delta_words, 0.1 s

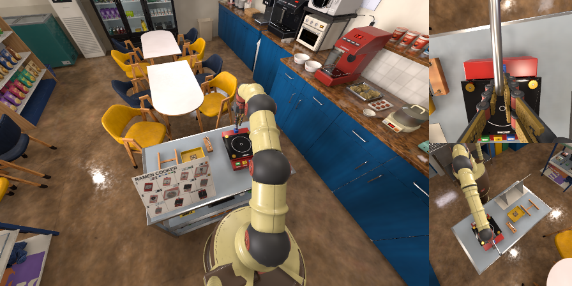R 176 831 813, 0 100 0, 98 0 22, 11. Base. Head -19 53. Camera 1014, 0 80 60, 100 0 0

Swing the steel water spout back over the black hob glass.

R up 2 away 1 tipaway 0 close 11 B500500500
